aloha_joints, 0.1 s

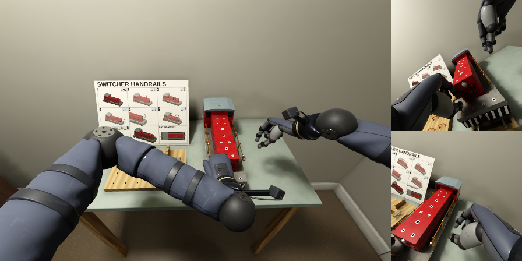R joints 71 71 -71 117 -111 50 -122, 535 -231 977, 4 42 -90, 100 0 5, 4, tips 15 32 125, 16 60 125, 6 43 74, -10 40 66, -21 39 59. L joints 82 -1 -104 113 21 -113 118, 456 -87 924, 45 0 -89, -89 -12 -45, 0, tips 15 -36 124, 16 -58 125, 6 -44 74, -10 -40 65, -22 -40 57. Torso joints 657. Base. Camera 135 -2 1377, 76 -2 -65, -2 -100 0
[1.427, -0.026, -1.817, 1.980, 0.361, -1.972, 2.054, 0.00, 0.015, -0.036, 0.124, 0.016, -0.058, 0.125, 0.006, -0.044, 0.074, -0.010, -0.040, 0.065, -0.022, -0.040, 0.057, 1.238, 1.243, -1.234, 2.050, -1.935, 0.874, -2.123, 0.05, 0.015, 0.032, 0.125, 0.016, 0.060, 0.125, 0.006, 0.043, 0.074, -0.010, 0.040, 0.066, -0.021, 0.039, 0.059, 0.657, 0.000, 0.000, 0.000]

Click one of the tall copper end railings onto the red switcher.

[1.429, -0.024, -1.814, 1.988, 0.363, -1.977, 2.054, 0.01, 0.015, -0.035, 0.124, 0.016, -0.059, 0.125, 0.006, -0.044, 0.074, -0.010, -0.040, 0.066, -0.021, -0.039, 0.059, 1.238, 1.244, -1.234, 2.050, -1.935, 0.874, -2.123, 0.05, 0.015, 0.032, 0.124, 0.015, 0.060, 0.125, 0.006, 0.044, 0.074, -0.010, 0.040, 0.067, -0.021, 0.039, 0.059, 0.657, 0.000, 0.000, 0.000]
